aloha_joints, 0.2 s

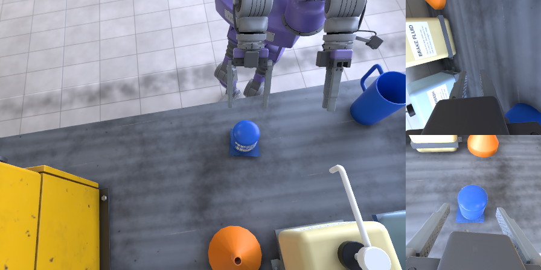R joints -44 11 116 -15 41 15, 449 234 149, 59 41 -70, 56 -83 0, 80. L joints 32 -25 117 -1 35 -84, 332 407 143, 62 44 -64, -53 -37 -76, 22. Torso joints 313. Camera 739 356 759, -23 -26 -94, -60 80 -7
[0.556, -0.435, 2.037, -0.024, 0.617, -1.470, 0.27, -0.769, 0.192, 2.018, -0.259, 0.714, 0.269, 1.00, 0.313]

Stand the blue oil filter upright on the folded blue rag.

[0.556, -0.432, 2.038, -0.024, 0.617, -1.470, 0.27, -0.776, 0.140, 1.950, -0.269, 0.714, 0.281, 1.00, 0.313]
